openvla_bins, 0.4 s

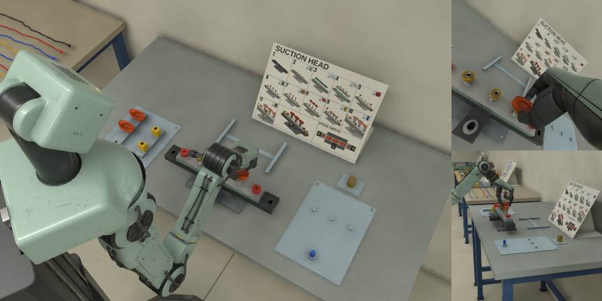R 41 63 1393, 4 58 81, 53 -70 48, 13, tips 20 34 149, 20 79 150, 8 54 76, -13 52 67. Base. Camera 1326, -4 -59 -81

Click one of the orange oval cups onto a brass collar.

128 128 129 128 128 128 47 127 117 129 126 139 129 128 128 128 128 128 128 128 128 128
